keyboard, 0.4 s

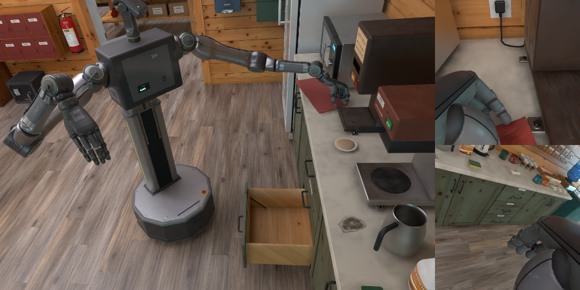R -491 681 873, 0 100 0, 63 0 -78, 114, tips 18 -13 147, 25 124 148, 5 125 149, -15 125 145, -33 123 122. L 602 1030 1559, 9 86 -51, -98 0 -19, 22, tips 19 -28 148, 18 -84 149, 8 -51 89, -12 -48 79, -25 -46 71. Camera 1947, -6 63 78, 100 10 0

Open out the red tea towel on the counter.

L> a5 s1 x22 thumb 1 -11 -3 index 1 12 -3 middle 0 0 -5 ring 0 0 -4 little 0 0 -3
